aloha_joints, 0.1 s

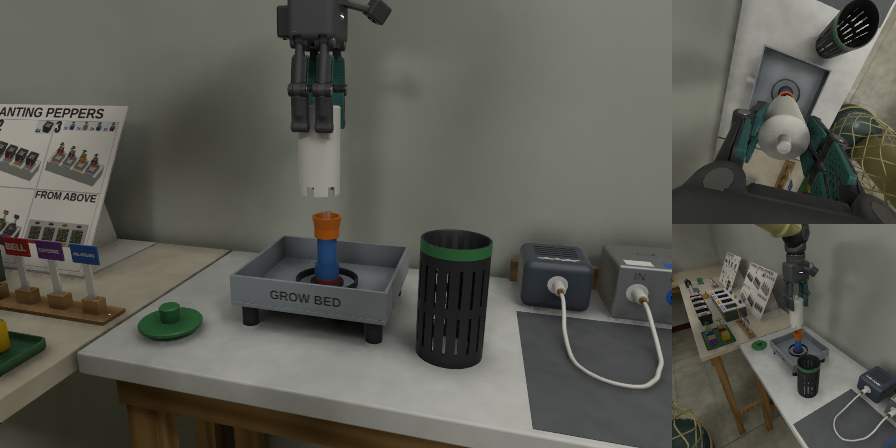R joints 131 0 38 76 -31 -65 105, 832 83 1062, 0 1 -100, -90 -44 0, 51. Torso joints 605. Camera 353 -342 1099, 74 62 -27, 64 -77 0
[2.281, -0.002, 0.660, 1.329, -0.534, -1.126, 1.835, 0.46, 0.605]

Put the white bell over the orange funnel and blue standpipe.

[2.269, 0.004, 0.649, 1.338, -0.545, -1.108, 1.832, 0.37, 0.606]
